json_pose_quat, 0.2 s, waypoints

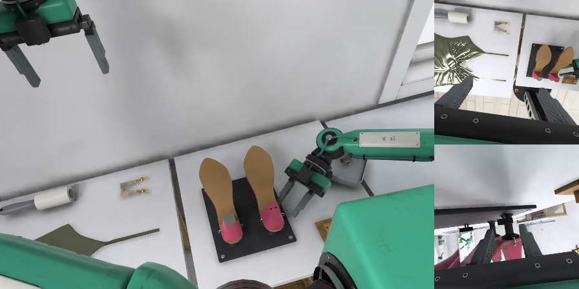R 441 83 848, -52 73 -45, -81 -58 0, 42. L 518 462 1320, 0 0 -100, 0 -100 0, 110. Camera 30 248 1612, 66 -2 -75, -16 -98 -12
{"right": {"position": [0.441, 0.083, 0.848], "rotation": [0.240, -0.757, 0.390, 0.467], "gripper": 0.042}, "left": {"position": [0.518, 0.462, 1.320], "rotation": [0.001, 1.000, 0.000, -0.001], "gripper": 0.110}}

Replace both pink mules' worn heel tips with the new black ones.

{"right": {"position": [0.430, 0.100, 0.838], "rotation": [0.237, -0.763, 0.382, 0.464]}, "left": {"position": [0.518, 0.463, 1.319], "rotation": [0.001, 1.000, 0.001, -0.001]}}
